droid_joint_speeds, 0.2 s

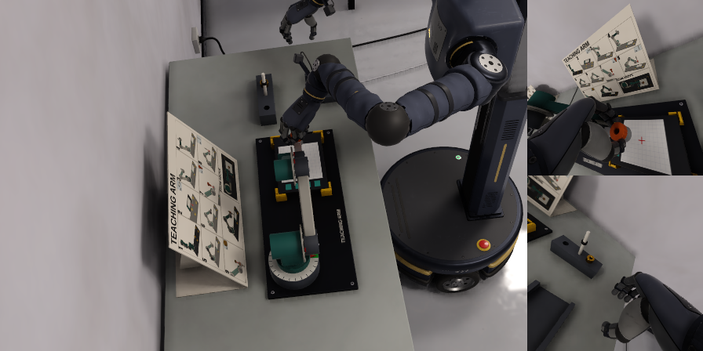R joints 79 67 -85 130 -131 73 -111, 477 -238 130, 0 1 -100, 100 1 0, 52, tips 15 13 124, 21 80 126, 4 80 125, -12 81 122, -28 82 109. L joints 113 37 -116 117 66 -85 112, 525 175 169, -1 2 -100, -85 -52 0, 26, tips 15 -26 124, 23 -68 125, 6 -67 125, -10 -40 64, -21 -39 58. Torso joints 680. Base. Camera 522 1336 1625, 6 -58 -81, -99 6 -12

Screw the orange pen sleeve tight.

[0.00, 0.02, 0.00, -0.01, 0.01, -0.03, -0.02, 0.46, 0.000, 0.000, 0.000, 0.000, 0.000, 0.000, 0.000, 0.000, 0.000, 0.000, 0.000, 0.000, 0.000, 0.000, 0.000, 0.08, 0.63, -0.08, 0.23, -0.29, 1.22, -1.88, 0.88, 0.001, -0.008, -0.006, -0.001, 0.008, -0.004, -0.002, 0.006, -0.002, 0.000, 0.000, -0.013, 0.004, -0.002, -0.013, -0.001, 0.000, 0.000, 0.00]
